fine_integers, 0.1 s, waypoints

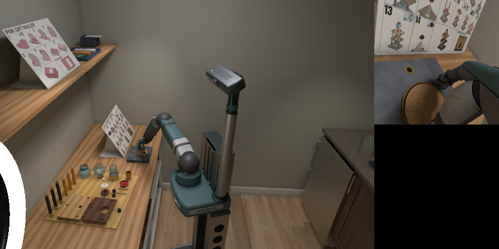R 212 -690 46, 1 -2 -100, 19 -98 2, 96, tips 16 -10 124, 24 103 125, 7 104 125. Base. Camera 454 1134 1252, -28 -84 -47, -96 29 4
21153,-68974,4617,31070,3008,52,9600,1569,-958,12389,2436,10321,12520,671,10354,12547,0,0,0

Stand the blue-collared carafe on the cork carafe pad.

21153,-68974,5617,31099,3149,33,9515,1571,-1052,12406,2427,10353,12533,662,10339,12533,0,0,0
